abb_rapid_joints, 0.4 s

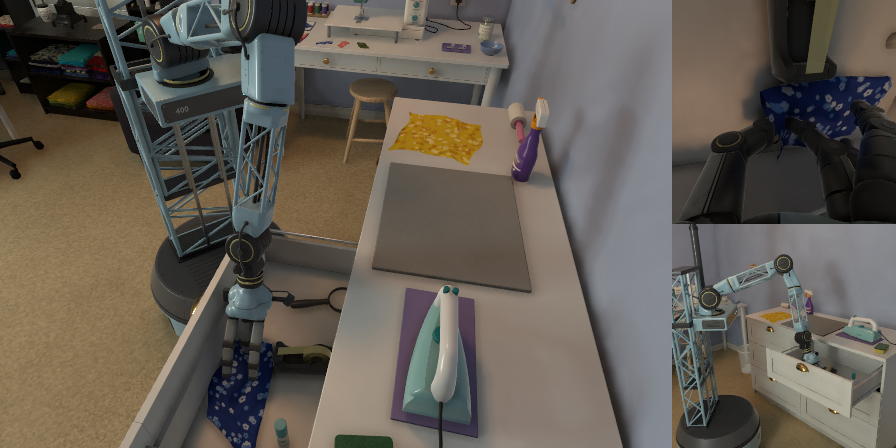R joints -9 65 -21 108 -40 -8 83, 707 -143 39, 25 -22 -94, 72 -60 34, 0, tips 0 -12 177, 30 94 176, 0 10 180, -30 95 176. Torso joints 540. Camera 1306 -297 978, -62 41 -68, 54 84 1
MoveAbsJ [-9.2,65.1,-20.7,108.0,-40.5,-8.4,83.5], vmax, fine, tool0;
g_MoveTo 0.0;
Set_thumb [0.0,-12.5,176.8];
Set_index [30.3,94.2,176.0];
Set_middle [0.0,9.6,179.9];
Set_ring [-30.3,94.6,176.2];
Set_torso [540.1];

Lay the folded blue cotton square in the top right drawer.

MoveAbsJ [-9.9,65.4,-21.1,108.2,-40.0,-8.6,83.5], vmax, fine, tool0;
Set_thumb [0.0,0.2,171.1];
Set_middle [0.0,-10.5,170.9];
Set_ring [-30.3,94.7,175.8];
